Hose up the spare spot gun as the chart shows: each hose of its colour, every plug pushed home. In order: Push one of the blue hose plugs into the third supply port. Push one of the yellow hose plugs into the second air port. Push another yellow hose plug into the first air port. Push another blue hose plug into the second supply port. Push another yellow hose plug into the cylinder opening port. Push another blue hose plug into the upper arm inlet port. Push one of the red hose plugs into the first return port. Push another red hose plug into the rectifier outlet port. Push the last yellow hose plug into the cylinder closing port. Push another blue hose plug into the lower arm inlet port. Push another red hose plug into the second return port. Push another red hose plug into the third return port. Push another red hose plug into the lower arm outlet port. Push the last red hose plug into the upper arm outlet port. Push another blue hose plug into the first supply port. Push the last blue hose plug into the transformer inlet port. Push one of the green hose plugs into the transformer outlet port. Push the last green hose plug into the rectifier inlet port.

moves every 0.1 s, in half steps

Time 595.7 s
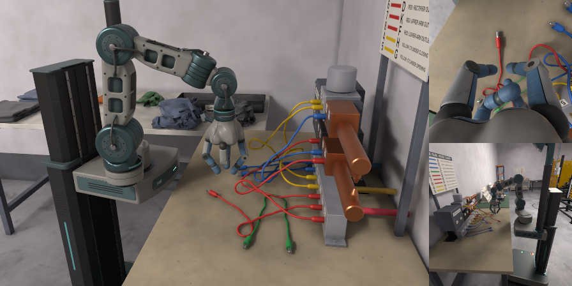C522 R505620496500600504600500496026t500478657i528500657m500523657r523500598e438528496

R482532524500410500500
R482534524500412500500
R484536523500422500500
R488540517500436500500
R492544511500458500500
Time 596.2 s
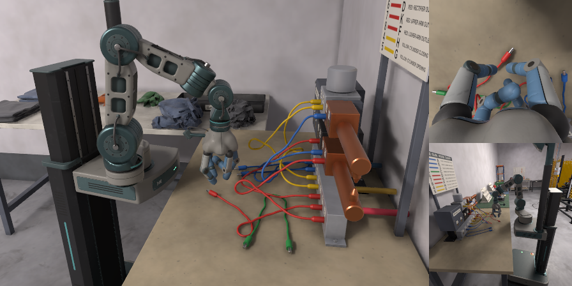C522 R501630501498600503579500561026t500478657i528500657m500523657r523500598e439528497

R494544507500478500500
R497534504500490500500
R498522501e508508498
R500510500
hold
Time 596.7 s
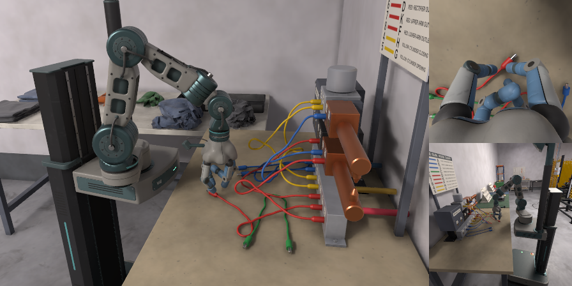C522 R500637502497600503575500566026t500478657i528500657m500523657r523500598e443530497

hold
hold
hold
Rt500504500i511500500m500495500
hold
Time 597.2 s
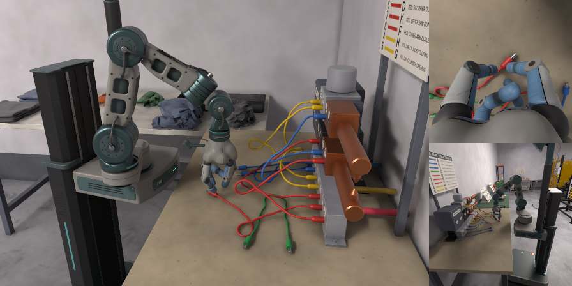C522 R500636502498600503575500566022t500480658i533500657m500521657r523500598e443530497

Ri511500500
Ri510500500
hold
hold
hold
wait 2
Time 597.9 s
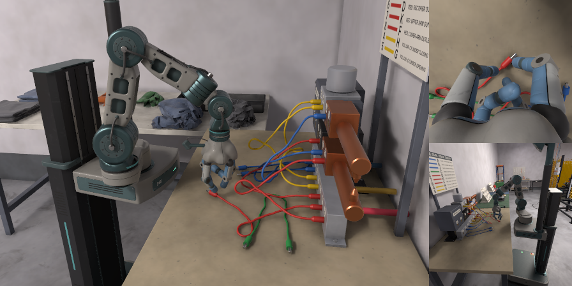C522 R500636502498600503575500566017t500482657i545500657m500518657r523500598e443530497

R498506501
R498512501500498500500
R496518502500496500500
R496522502502496499500
R496522502
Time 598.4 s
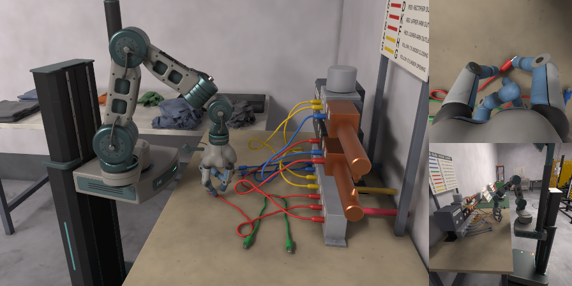C522 R500640502498600503573500568017t500482657i545500657m500518657r523500598e445530497

R498518501500498500500
R500512500
R500508500
R502506499
Ri497500501
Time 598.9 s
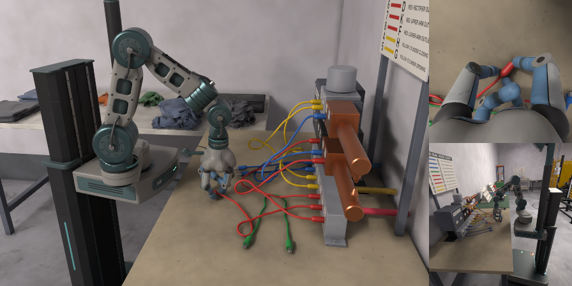C522 R499643502497600504573500569017t500482657i546500657m500518657r523500598e447531497

Ri496500501
Ri495500502
Ri495500502
Ri494500501
hold
Rt500502500i495500499m500498500
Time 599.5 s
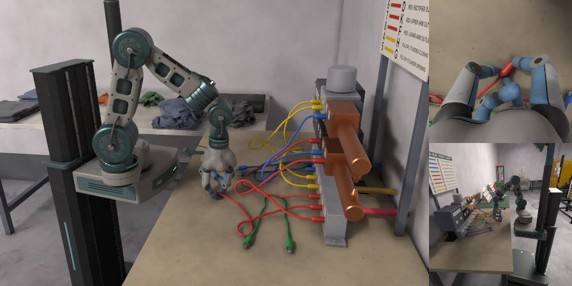C522 R499642502497600504573499569017t500482657i545500659m500518657r523500598e447531497

Rt500508500i495500498m500490498
Rt500508500i496500497m500490498
Rm500489497
Rt500504499i496500497m500489495
Rt500506498i496500499m500487494
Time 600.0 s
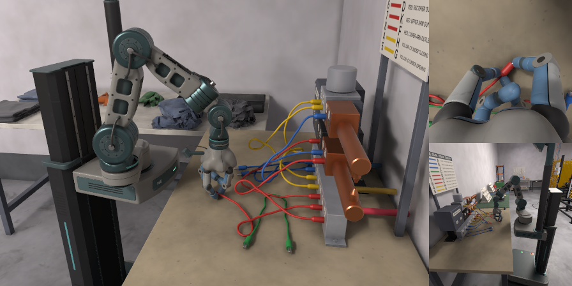C522 R500643502497600504573500569004t500488658i545500656m500511657r523500598e447531497

Rt500509497i496500500m500486493
Rt500511496i496500502m500485491
Rt500513494i493500502m500484490
Rt500514493i493500502
Rt500515491i493500502
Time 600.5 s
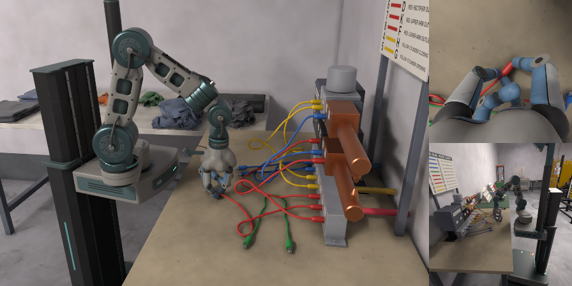C522 R500642502497600504573500569003t500489659i545500658m500511657r523500598e447531497

hold
hold
Rt500502498i502500498m500485492
R501508497504500505500t500503497i505500497m500484491
R503506496513500514500t500504496i507500497m500484490
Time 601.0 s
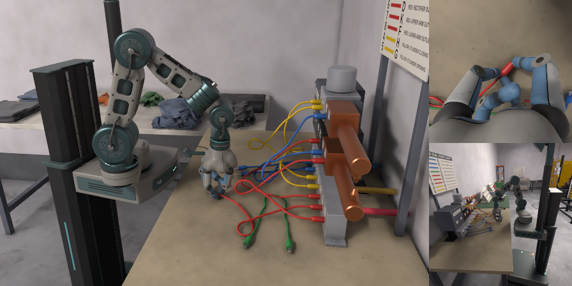C522 R499643502493599507573500569004t500488658i547500657m500510656r523500598e448531497

R505504496528500527500t500507495i505500497m500484490
R506500495539502537500t500510495i500500499m500484490
R509500491546502542500t500513494i496500501m500484490
R507500490546500542500
R505502491538498533500
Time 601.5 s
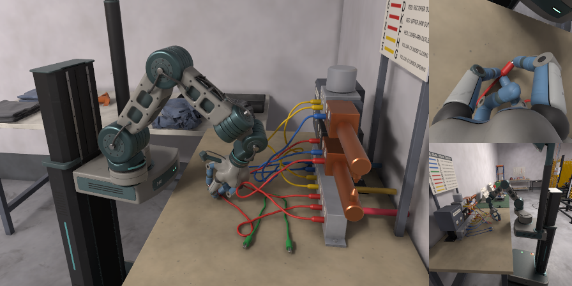C522 R500643502462583541573500568003t500488658i547500657m500510656r523500598e471541484

R502502495525500521500
R499502498512500512500
R499500498504500505500
R500500500
hold
hold
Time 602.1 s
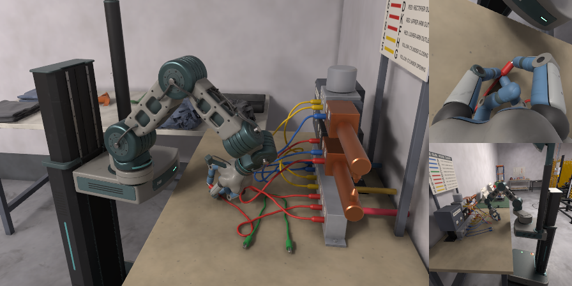C522 R500643501456577547573499568003t500488658i546500657m500510656r523500598e479547479

Rt500504499i493500502m500488494
Rt500506499m500486493
Rt500509499i493500502m500485492
Rt500511497i493500502m500484490
Rt500512495i493500502m500483490
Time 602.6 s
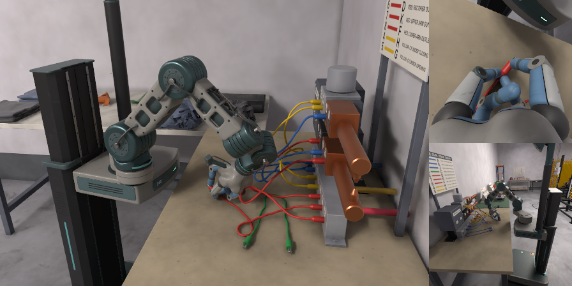C522 R500643501456577547573499568003t500490660i539500659m500511658r523500598e479547479

Rt500512492i491500501m500483490
hold
hold
hold
hold
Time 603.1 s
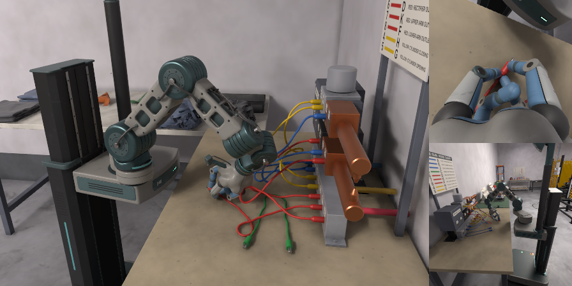C522 R500643501456577547573499568003t500489659i532500661m500511657r523500598e479547479

Rt500502498i491500496
Rt500503497i488500495
Rt500505496i490500496
Rt500508495i496500499
Rt500511494i501500500
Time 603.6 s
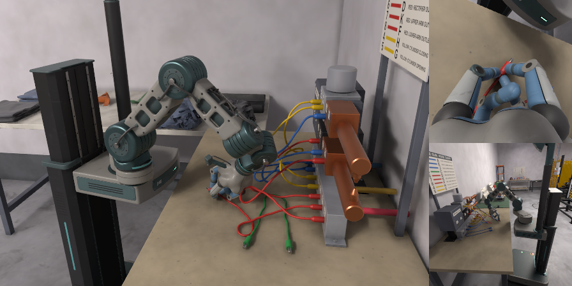C522 R500643501456577547573499568003t500487658i525500658m500509656r523500598e479547479

Rt500515494i502500501
hold
hold
Rt500502499
Rt500504497
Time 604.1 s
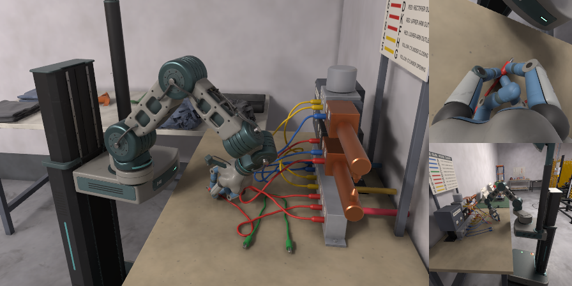C522 R500643501456577547573499568003t500489659i527500658m500510657r523500598e479547479

Rt500505496i497500499
Rt500508495i494500498
Rt500511494i494500497
R500496500t500514494i495500498m500486492
R500488500
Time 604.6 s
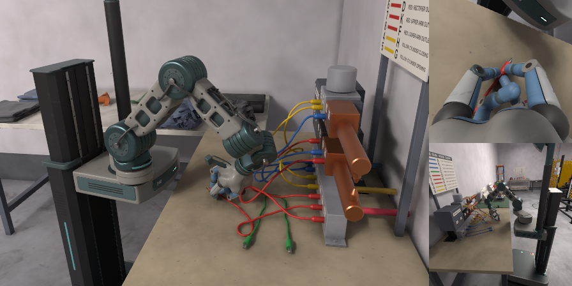C522 R500643501456577547573499568003t500487658i525500657m500509656r523500598e479547479

R500474500500502500500
R501458497500506500500
R499446489496514497500
R498442481494528496500
R496442473490544493500
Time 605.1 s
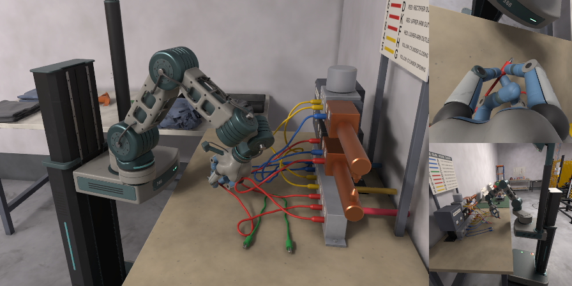C522 R501633500462578549578500562003t500488659i524500657m500510657r523500598e472540479

R498446468486558493500
R497448464484564494500
R497448464485566496500
R501446464484566499500
R505444467485566500500
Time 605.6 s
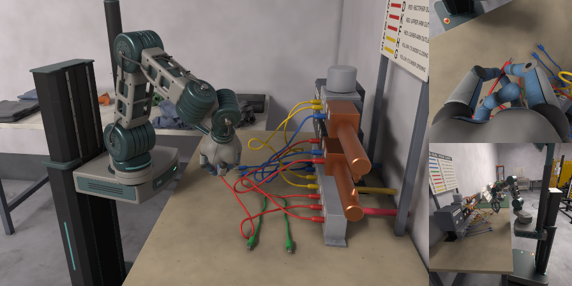C522 R501617490497588548600500506003t500489659i524500657m500510657r523500598e450531486

R516442473487566501500e446488532
R527438477492568502500
R537434480496568502500
R546432485500568500500
R553432486502570499500
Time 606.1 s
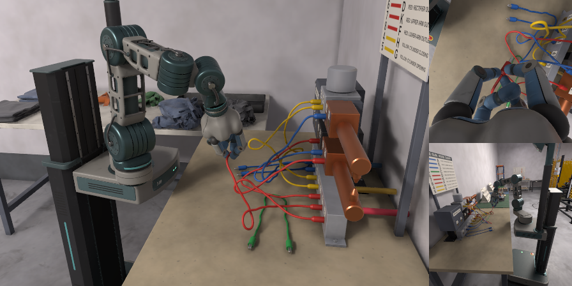C522 R509600484523591535584500446003t500489659i524500657m500510657r523500598e441528494

R553434486502570499500
R556438492505568496500
R560442496508566488500
R564450501509564481500
R567456506510562473500
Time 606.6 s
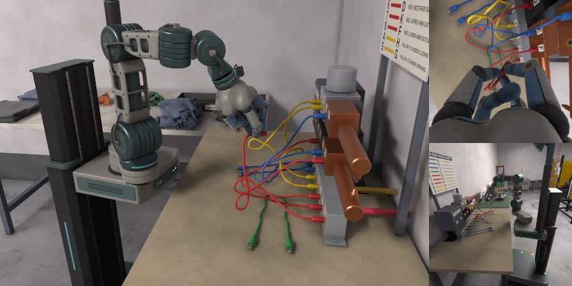C522 R526584481546587519537500407003t500489659i524500657m500510657r523500598e439528503

R571460511507560468500
R574464512503560468500
R572474513500554471500
R568486513498542477500
R560500510497528484500t500502498
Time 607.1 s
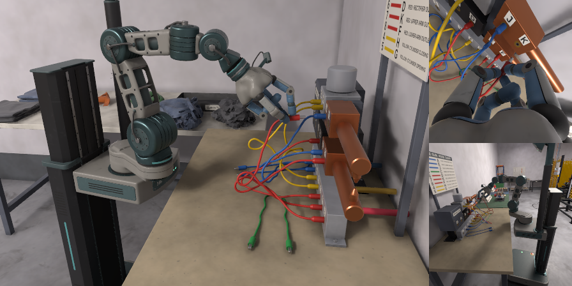C522 R546575484570571493489501401003t500489659i524500657m500510657r523500598e435531517

R551512509497514493500t500504497
R537518509t500506496
R523514507t500509495
R511508506t500512494m500487492
Rt500515493
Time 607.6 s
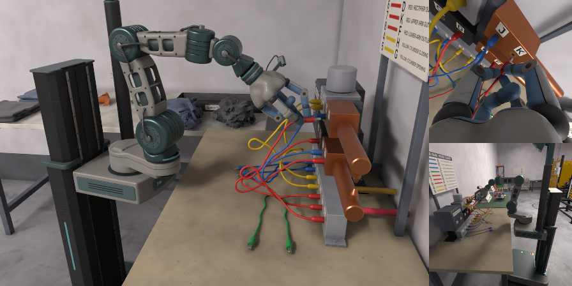C522 R555578486572569488483500401003t500487658i524500657m500509657r523500598e441531519

hold
hold
hold
R507494501501502511500
R513490500504504522500
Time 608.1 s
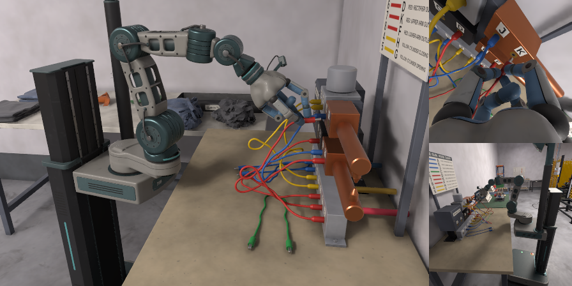C522 R555578486570570488482500402003t500489658i524500657m500510657r523500598e442530518

R521488501505504531500
R520488500505504529500
R511492499503504516500
hold
hold
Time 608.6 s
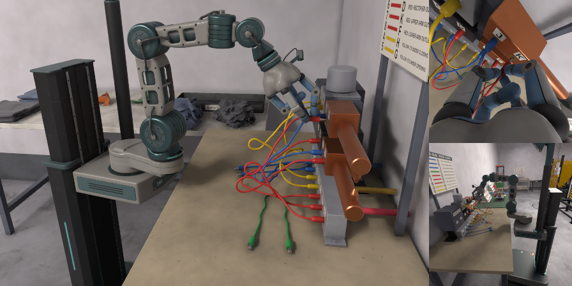C522 R558576486555582488479500402003t500489658i524500657m500510657r523500598e454528516

R500500500
hold
hold
R503504496
R506510495
